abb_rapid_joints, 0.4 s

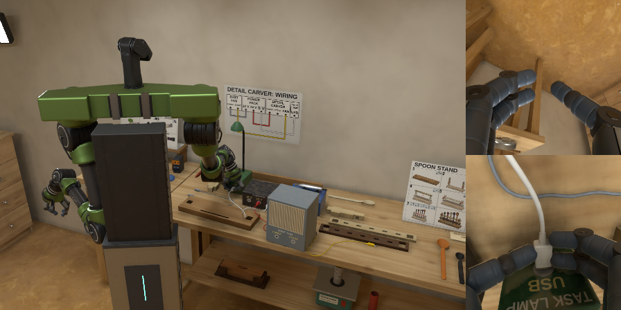R joints 9 34 52 -33 -90 -68, 657 -361 885, 17 5 -98, 44 89 12, 11, tips 0 -14 127, 12 13 130, -12 13 130. L joints 40 -20 132 -24 -76 -120, 326 450 987, 31 3 -95, -9 100 0, 15, tips 0 17 145, 12 -16 146, -12 -16 146. Torso joints 729. Base. Camera -1367 -252 2030, 91 -5 -42, -6 -100 0
T_ROB_R: MoveAbsJ [8.9,33.5,51.8,-33.3,-90.1,-68.0], vmax, fine, tool0;
T_ROB_R: g_MoveTo 10.5;
T_ROB_R: Set_thumb [0.0,-14.4,127.3];
T_ROB_R: Set_index [11.5,13.3,130.4];
T_ROB_R: Set_middle [-11.5,13.1,130.0];
T_ROB_L: MoveAbsJ [40.0,-20.3,132.4,-23.7,-75.6,-119.9], vmax, fine, tool0;
T_ROB_L: g_MoveTo 15.3;
T_ROB_L: Set_thumb [0.0,16.6,145.1];
T_ROB_L: Set_index [11.5,-15.9,146.4];
T_ROB_L: Set_middle [-11.5,-15.6,146.4];
Set_torso [729.1];
Set_base [0.0,0.0,0.0];

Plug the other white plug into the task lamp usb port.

T_ROB_R: MoveAbsJ [9.1,35.1,49.1,-33.3,-88.9,-67.5], vmax, fine, tool0;
T_ROB_R: g_MoveTo 0.0;
T_ROB_R: Set_thumb [0.0,-4.8,122.5];
T_ROB_R: Set_index [11.5,2.8,124.3];
T_ROB_R: Set_middle [-11.5,3.3,124.3];
T_ROB_L: MoveAbsJ [39.7,-20.2,132.3,-24.0,-75.8,-119.6], vmax, fine, tool0;
T_ROB_L: g_MoveTo 15.8;
T_ROB_L: Set_thumb [0.0,16.8,145.2];
T_ROB_L: Set_index [11.5,-15.6,146.3];
T_ROB_L: Set_middle [-11.5,-16.1,146.3];
Set_base [0.1,0.0,0.0];
